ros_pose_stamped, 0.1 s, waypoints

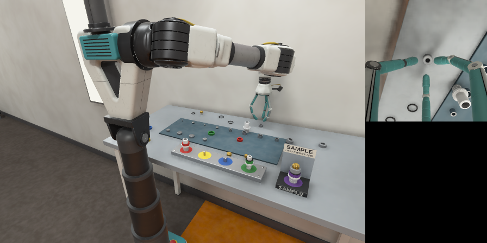R 661 -349 52, 0 0 -100, -98 21 0, 37, tips 0 -25 200, 21 12 200, -21 12 199. Base. Camera -466 -507 561, 78 47 -42, 48 -87 -8
pose: {position: {x: 0.6610, y: -0.3488, z: 0.0521}, orientation: {x: 0.630, y: -0.777, z: -0.002, w: 0.001}}
gripper: {position: 0.0370}
thumb: {thumb_x: 0.0000, thumb_y: -0.0254, thumb_z: 0.1998}
index: {index_x: 0.0214, index_y: 0.0121, index_z: 0.1996}
middle: {middle_x: -0.0214, middle_y: 0.0125, middle_z: 0.1995}
base: {forward: 0.0000, left: 0.0000, turn_left: 0.000}

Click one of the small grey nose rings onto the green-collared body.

pose: {position: {x: 0.6594, y: -0.3503, z: 0.0522}, orientation: {x: 0.630, y: -0.777, z: -0.002, w: 0.001}}
gripper: {position: 0.0367}
index: {index_x: 0.0216, index_y: 0.0124, index_z: 0.1997}
middle: {middle_x: -0.0216, middle_y: 0.0127, middle_z: 0.1995}
